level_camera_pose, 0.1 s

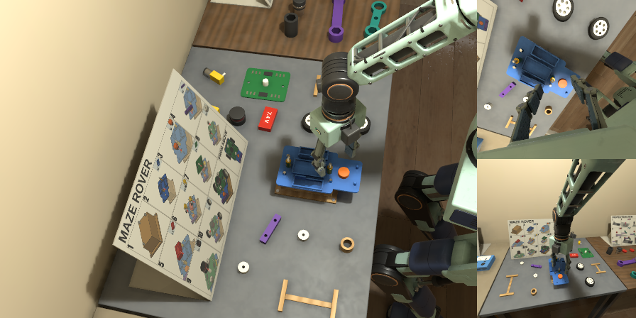R 133 1014 612, 4 100 0, 85 -4 53, 70. Base. Camera 1140, -7 85 52, 100 8 0
R533754403504600500585496553070 B500500500

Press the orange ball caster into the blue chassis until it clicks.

R532754404506600499591495540070
